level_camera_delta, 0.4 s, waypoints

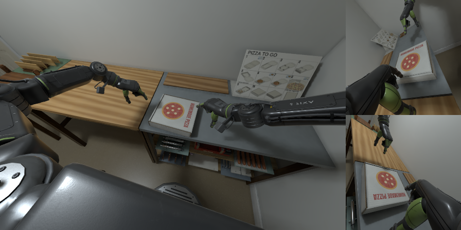R 154 458 344, -13 97 22, -51 -26 82, 71, tips 16 -12 123, 15 105 124, 7 44 74, -10 40 66, -22 39 60. L -196 479 468, 14 99 1, -98 14 -14, 57, tips 15 2 125, 15 -95 126, 6 -44 74, -10 -40 66, -21 -39 60. Base. Head 17 53. Camera 1434, 0 80 60, 100 0 0

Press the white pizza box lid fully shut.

R530478466500520500499t500500500i500502500m500500500r500500500l501500499 L460463489499483506501t500500500i500499500m500500500r500501500l500500499 B500500499 E496499
